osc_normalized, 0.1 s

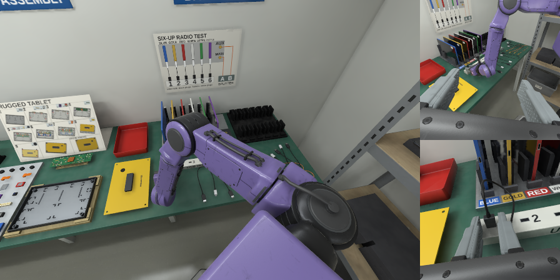R 598 -219 844, 77 -48 -41, -53 -85 -1, 27. L 383 217 1187, 13 -95 -29, -98 -8 -18, 94. Base. Head -42 47. Camera 109 -53 1533, 51 -46 -73, -67 -74 0

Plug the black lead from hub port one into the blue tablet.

[-0.049, 0.030, 0.024, 0.000, 0.000, 0.000, 0.43, 0.000, 0.000, 0.000, 0.000, 0.000, 0.000, -1.00, 0.000, 0.000, 0.000, 0.000, 0.000]
